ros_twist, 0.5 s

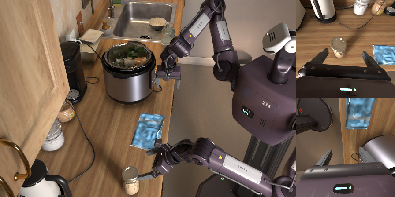R 252 -424 1094, -9 -11 -99, 74 -67 0, 88. L 607 -132 1061, 46 -58 -67, -79 -61 -1, 110. Camera 1033 453 2079, -44 -59 -67, -80 60 0

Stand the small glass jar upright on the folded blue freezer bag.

right_twist: {linear: {x: 0.000, y: 0.000, z: 0.000}, angular: {x: 0.00, y: 0.00, z: 0.00}}
right_gripper: {position: 0.088}
left_twist: {linear: {x: 0.037, y: 0.031, z: -0.001}, angular: {x: 0.00, y: 0.01, z: -0.04}}
left_gripper: {position: 0.110}
